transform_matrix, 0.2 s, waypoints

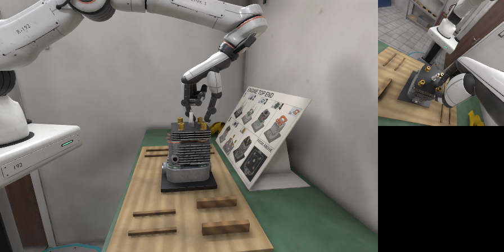R 609 184 1004, 0 0 -100, -100 -10 0, 10, tips 21 44 176, 22 89 178, 9 62 105, -14 57 93, -30 55 84. Base. Camera 686 -410 1144, -18 94 -28, 98 18 -1
matrix: 0.096 -0.995 0.002 0.609 -0.995 -0.096 0.002 0.184 -0.002 -0.002 -1.000 1.004; gripper: 0.010; thumb: 0.021 0.044 0.176; index: 0.022 0.089 0.178; middle: 0.009 0.062 0.105; ring: -0.014 0.057 0.093; little: -0.030 0.055 0.084
base: 0.000 0.000 0.000

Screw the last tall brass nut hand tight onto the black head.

matrix: 0.096 -0.995 0.001 0.609 -0.995 -0.096 0.000 0.185 0.000 -0.001 -1.000 1.004; gripper: 0.007; thumb: 0.021 0.048 0.176; index: 0.022 0.084 0.178; ring: -0.014 0.057 0.094
